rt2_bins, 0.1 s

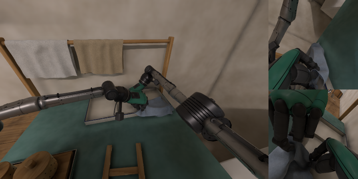R 595 -61 21, -13 0 -99, -21 98 3, 0, tips 14 37 125, 24 48 125, 5 49 126, -10 40 59, -21 39 54. L 519 -86 60, 35 -17 -92, -6 98 -21, 0, tips 14 -40 125, 25 -49 125, 6 -53 126, -10 -43 56, -22 -42 51. Base. Head -6 26. Camera 149 -9 424, 83 -9 -55, -10 -100 1

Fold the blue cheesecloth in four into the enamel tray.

0 130 126 133 128 125 125 255 128 127 128 128 128 128 128 128 128 128 128 128 128 129 127 129 127 129 128 128 128 254 128 128 128 128 128 128 128 128 128 128 128 128 128 128 128 128 128 128 128 128
